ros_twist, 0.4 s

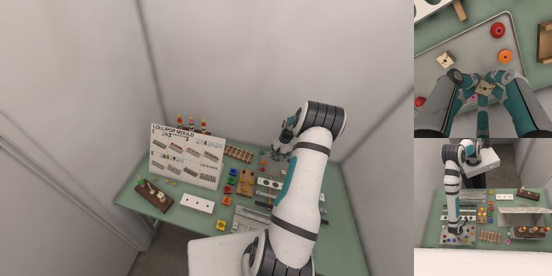R 581 -322 73, 1 0 -100, 98 -22 1, 22, tips 0 -18 146, 19 -7 147, 12 17 147, -11 15 146, -20 -7 147. Base. Camera 23 173 878, 69 -10 -72, -14 -99 0

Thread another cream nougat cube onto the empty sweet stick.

twist: {linear: {x: -0.096, y: 0.145, z: 0.095}, angular: {x: 0.00, y: 0.01, z: 0.15}}
gripper: {position: 0.007}
thumb: {thumb_x: 0.000, thumb_y: 0.000, thumb_z: 0.000}
index: {index_x: -0.002, index_y: 0.001, index_z: -0.003}
middle: {middle_x: 0.003, middle_y: -0.001, middle_z: 0.000}
ring: {ring_x: 0.000, ring_y: 0.000, ring_z: 0.000}
little: {little_x: 0.000, little_y: 0.000, little_z: 0.000}
cmd_vel: {linear: {x: 0.000, y: 0.000}, angular: {z: 0.000}}
